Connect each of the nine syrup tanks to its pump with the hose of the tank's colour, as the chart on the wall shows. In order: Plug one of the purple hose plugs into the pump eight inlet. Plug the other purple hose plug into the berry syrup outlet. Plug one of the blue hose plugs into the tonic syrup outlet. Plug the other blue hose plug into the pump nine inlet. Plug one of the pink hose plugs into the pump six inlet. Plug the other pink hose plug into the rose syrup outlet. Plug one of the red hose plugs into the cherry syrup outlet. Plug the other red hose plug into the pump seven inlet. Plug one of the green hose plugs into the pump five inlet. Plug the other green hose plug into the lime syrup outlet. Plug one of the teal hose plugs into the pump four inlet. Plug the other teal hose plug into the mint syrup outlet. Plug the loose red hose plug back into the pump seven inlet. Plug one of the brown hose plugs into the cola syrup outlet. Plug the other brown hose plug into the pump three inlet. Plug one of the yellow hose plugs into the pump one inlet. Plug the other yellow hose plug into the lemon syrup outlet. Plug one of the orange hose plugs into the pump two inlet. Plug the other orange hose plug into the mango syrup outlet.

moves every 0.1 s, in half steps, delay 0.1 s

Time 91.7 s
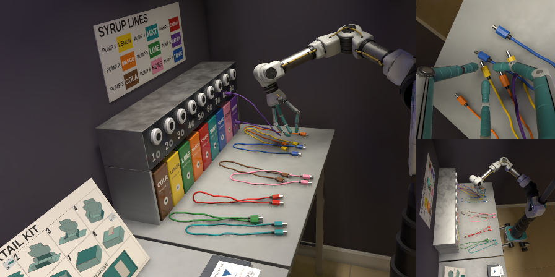C524 R576680656535593485414538535029t500479699i518510700m482510699e639585661

hold
hold
R502498498
R502500500
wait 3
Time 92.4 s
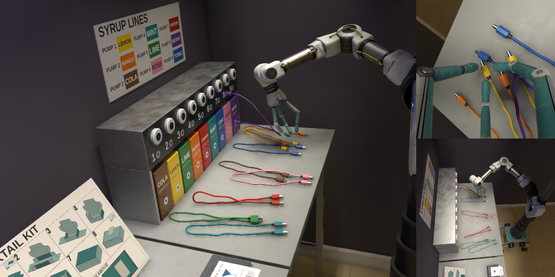C524 R576680656535593485414538535029t500479699i518510700m482510699e639585661

hold
R503516486498496494500
R503536476495492488500
R504554466493488482500
R502558466493488482500
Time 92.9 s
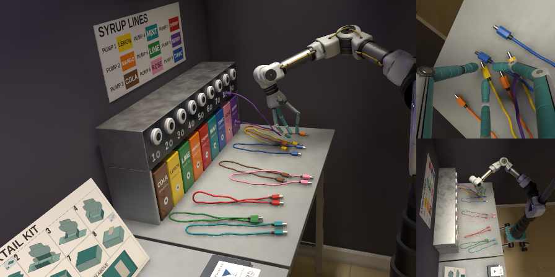C524 R577682655537592485415540534029t500479699i518510700m482510699e637586661

R504554472e451532487
R503544484e468526492
R504532496e486518497
R508520508500498498500e492516500
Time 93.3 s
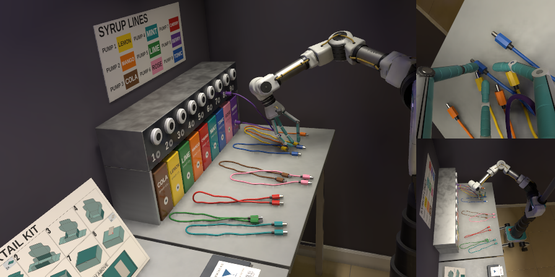C524 R577691651545588485417548528029t500479699i518510700m482510699e630591659

R511512513e502512502
R515506513500500502500
R520500501505500512500e551508523
R523496489509500525500e580508534
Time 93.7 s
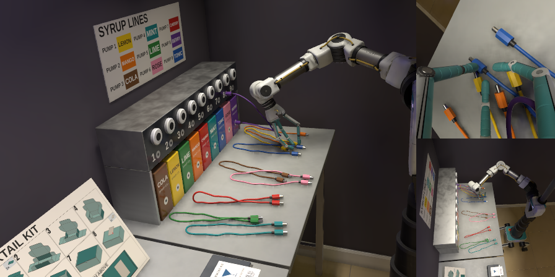C524 R579694653546587485417549527029t500479699i518510700m482510699e630592659

R519500483509500525500
R513506487
R507508490
R506506492
